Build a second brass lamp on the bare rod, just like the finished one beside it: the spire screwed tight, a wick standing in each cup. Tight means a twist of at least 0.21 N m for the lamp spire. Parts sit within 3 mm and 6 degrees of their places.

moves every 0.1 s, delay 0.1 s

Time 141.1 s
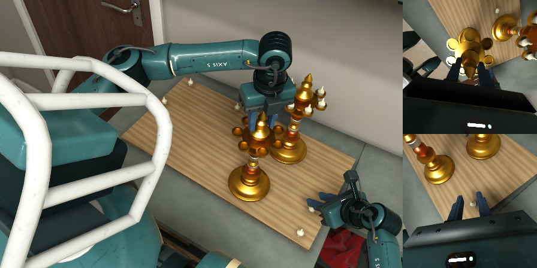C551 R577714367467571562589501546030e573672261 L536662388501600500585499553037e462623393

L499500500499444500500
L499500500500448501500
L500500500500468501500
L500500500500488500500
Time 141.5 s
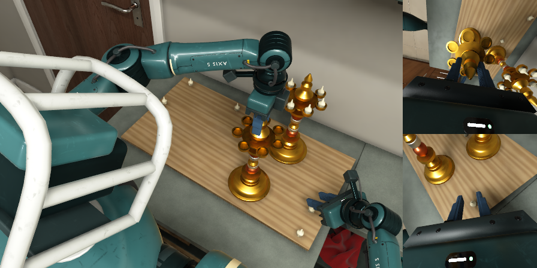C551 R577714367467571562589501546030e573672261 L536662388500600500542500591037e462623393

hold
hold
L500500500500501500472
hold
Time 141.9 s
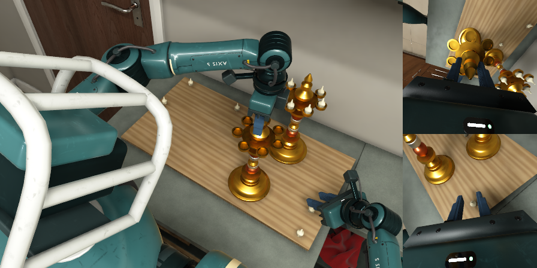C551 R577714367467571562589501546030e573672261 L536662388501600500540500592032e462623393

hold
hold
L500500499500504500500
L500500499500523500500
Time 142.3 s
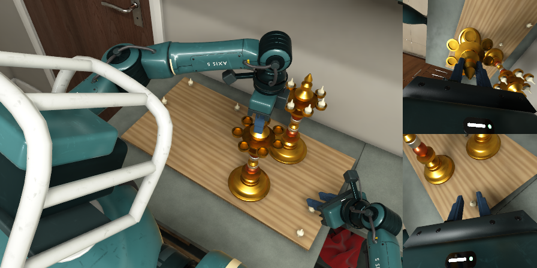C551 R577714367467571562589501546030e573672261 L536662388501600500546500589027e462623393

L500500499500543500500
L500500499500553500500
L500500499500555500500
L500500499500555500500
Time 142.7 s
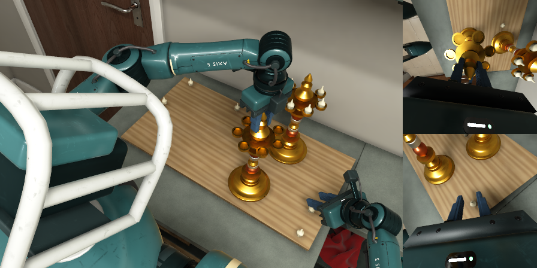C551 R577714367467571562589501546030e573672261 L536662388501600499595499532027e462623393

L500500499500555500500
L500500499500556500500
L500500499500556500500
L500500499500555500500
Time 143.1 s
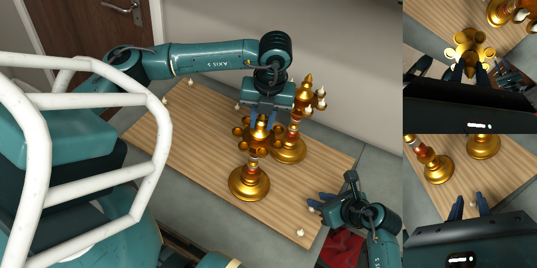C551 R577714367467571562589501546030e573672261 L536662388501600499592499462027e462624393

L500500499500555500500
L500500499500555500500
L500500499500556500500
L500500499500556500500
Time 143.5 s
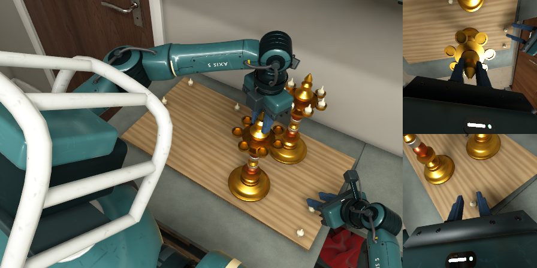C551 R577714367467571562589501546030e573672261 L536662388500600499535499406027e462624393

L500500499500555500500
L500500499500556500500
L500500499500556500500
L500500499500555500500
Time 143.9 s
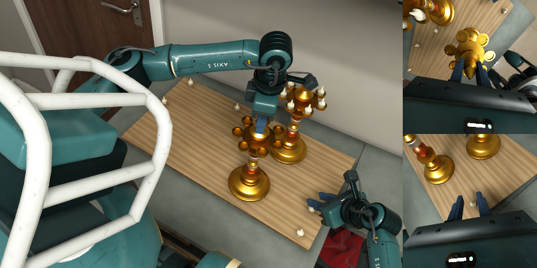C551 R577714367467571562589501546030e573672261 L536662388500600500455500410027e462624393

L500500499500555500500
L500500499500555500500
L500500499500555500500
L500500500500555500500
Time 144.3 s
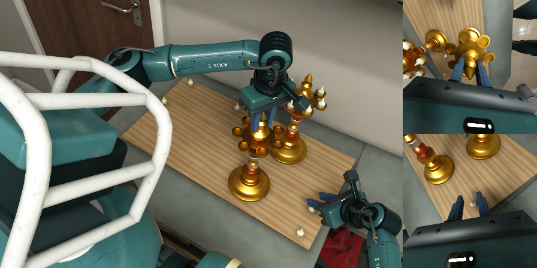C551 R577714367467571562589501546030e573672261 L536662388500600500404500471027e462624393

L500500500500556500500
L500500499500555500500
L500500499500555500500
L500500499500555500500
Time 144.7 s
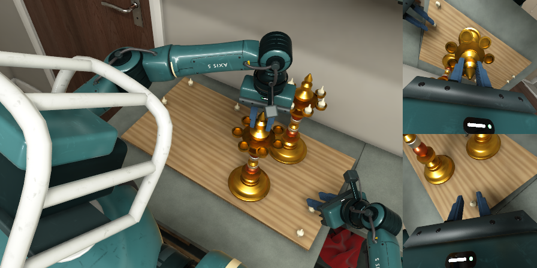C551 R577714367467571562589501546030e573672261 L536663388501600500413501550027e462625393

L500500499500555500500
L500500499500555500500
L500500499500552500514
L500500499500533500510
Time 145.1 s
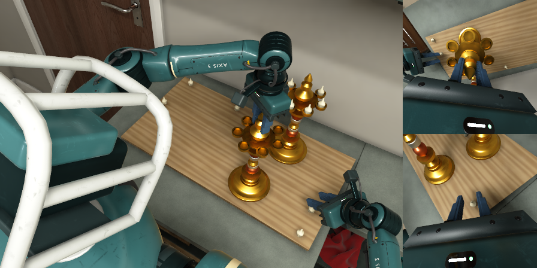C551 R577714367467571562589501546030e573672261 L536663388501600500475501597030e462625393

L500500500500512500500
hold
L500500501500496500500
L500500500500477500500
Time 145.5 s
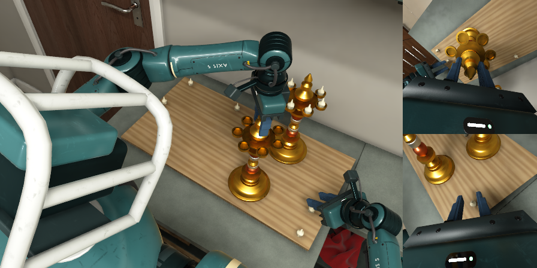C551 R577714367467571562589501546030e573672261 L536663388501600500484501599037e462625393

L500500500500457500500
L500500501500447500500e501503500
L500500501500445500500
L500501500499445500500
